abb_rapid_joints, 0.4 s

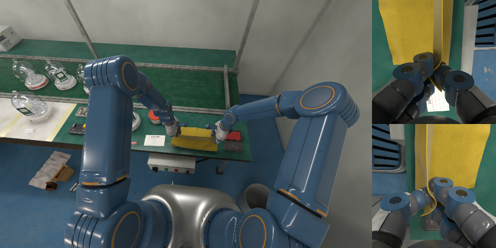R joints 18 58 19 104 -57 28 44, 469 -116 124, 3 21 -98, 100 0 3, 0, tips 0 -13 114, 17 2 117, -17 2 116. L joints -5 57 -9 104 -1 18 0, 471 107 124, 3 -21 -98, -100 0 -3, 0, tips 0 8 118, 17 -6 119, -16 -7 119. Torso joints 275. Camera 52 7 848, 56 6 -83, 10 -99 0
T_ROB_R: MoveAbsJ [18.4,57.7,18.6,104.3,-56.8,28.4,43.6], vmax, fine, tool0;
T_ROB_R: g_MoveTo 0.0;
T_ROB_R: Set_thumb [0.0,-12.5,113.6];
T_ROB_R: Set_index [16.6,2.3,116.6];
T_ROB_R: Set_middle [-17.1,1.6,116.4];
T_ROB_L: MoveAbsJ [-4.5,56.8,-9.2,103.8,-0.6,18.1,-0.4], vmax, fine, tool0;
T_ROB_L: g_MoveTo 0.0;
T_ROB_L: Set_thumb [0.0,8.4,118.1];
T_ROB_L: Set_index [16.8,-6.3,118.9];
T_ROB_L: Set_middle [-16.1,-6.6,119.0];
Set_torso [275.1];

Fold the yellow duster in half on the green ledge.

T_ROB_R: MoveAbsJ [17.6,66.7,16.6,92.0,-58.6,26.1,40.6], vmax, fine, tool0;
T_ROB_R: Set_thumb [0.0,-8.0,110.9];
T_ROB_R: Set_index [15.3,-2.4,113.7];
T_ROB_R: Set_middle [-15.4,-3.2,113.1];
T_ROB_L: MoveAbsJ [-1.5,66.3,-8.0,91.1,-1.2,16.9,-2.0], vmax, fine, tool0;
T_ROB_L: Set_thumb [0.0,-1.6,112.1];
T_ROB_L: Set_index [15.2,1.9,114.5];
T_ROB_L: Set_middle [-15.0,-1.2,116.0];
